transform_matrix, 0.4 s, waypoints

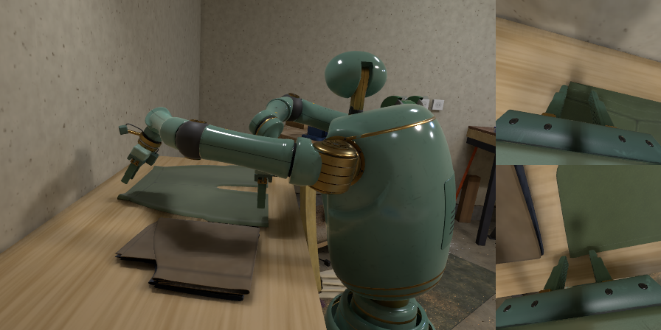R 343 160 873, 0 0 -100, 51 -86 0, 40. L 768 264 876, 43 25 -87, 50 -86 0, 40. Base. Camera -102 980 1231, 50 -83 -27, -85 -53 6
right matrix: 0.862 0.506 0.001 0.343 0.506 -0.862 0.000 0.160 0.001 0.000 -1.000 0.873; gripper: 0.040
left matrix: 0.749 0.503 0.431 0.768 0.435 -0.864 0.252 0.264 0.499 -0.002 -0.866 0.876; gripper: 0.040
base: 0.000 0.000 0.000

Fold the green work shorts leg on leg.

right matrix: 0.863 0.506 0.001 0.342 0.506 -0.863 0.001 0.158 0.001 -0.001 -1.000 0.824
left matrix: 0.747 0.506 0.432 0.776 0.437 -0.863 0.254 0.262 0.501 0.000 -0.865 0.826
